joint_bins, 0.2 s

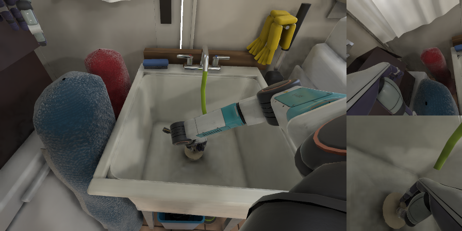R joints 43 58 -83 93 32 -84 133, 387 -415 56, -11 1 -99, 13 -99 -2, 11, tips 15 33 122, 21 60 122, 4 59 123, -12 54 119, -27 55 107. L joints 88 -2 -46 83 33 -115 52, 584 -75 597, 0 0 -100, -100 0 0, 93, tips 15 10 122, 21 -103 119, 4 -105 123, -13 -106 119, -28 -102 98. Torso joints 356. Camera 119 -53 716, 53 -46 -71, -65 -76 0

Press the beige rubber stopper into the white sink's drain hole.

128 128 128 128 128 128 128 0 128 129 128 128 128 128 128 128 128 128 128 128 128 128 128 128 128 128 128 128 128 128 255 128 128 128 128 128 128 128 128 128 128 128 128 128 128 128 128
